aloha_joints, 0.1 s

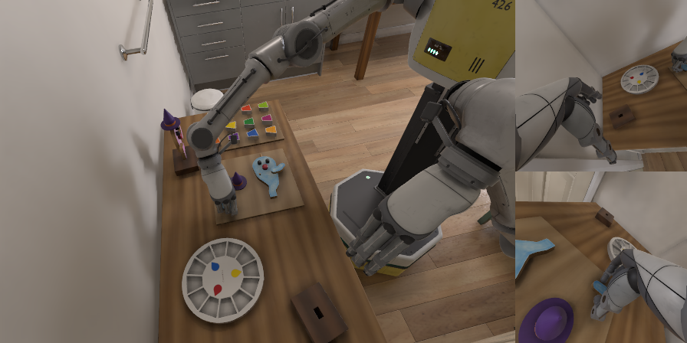R joints 84 15 -139 21 -164 -58 -91, 774 -121 15, 0 0 -100, 18 98 0, 16, tips 16 28 122, 17 74 124, 7 47 80, -11 43 71. L joints 42 31 -14 123 30 -116 40, 631 239 277, 0 0 -100, -100 0 0, 104, tips 9 10 133, 25 -112 135, 6 -113 135, -11 -113 131. Torso joints 744. Camera 886 307 689, -29 -57 -77, -85 52 -7
[0.733, 0.536, -0.252, 2.139, 0.529, -2.017, 0.699, 1.00, 0.009, 0.010, 0.133, 0.025, -0.112, 0.135, 0.006, -0.113, 0.135, -0.011, -0.113, 0.131, 1.467, 0.261, -2.431, 0.372, -2.867, -1.009, -1.594, 0.16, 0.016, 0.028, 0.122, 0.017, 0.074, 0.124, 0.007, 0.047, 0.080, -0.011, 0.043, 0.071, 0.744]

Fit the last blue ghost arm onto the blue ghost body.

[0.733, 0.536, -0.252, 2.139, 0.529, -2.017, 0.699, 1.00, 0.009, 0.010, 0.133, 0.025, -0.112, 0.135, 0.006, -0.113, 0.135, -0.011, -0.113, 0.131, 1.458, 0.255, -2.431, 0.355, -2.869, -1.016, -1.592, 0.15, 0.017, 0.028, 0.122, 0.018, 0.073, 0.124, 0.007, 0.047, 0.080, -0.011, 0.044, 0.071, 0.744]
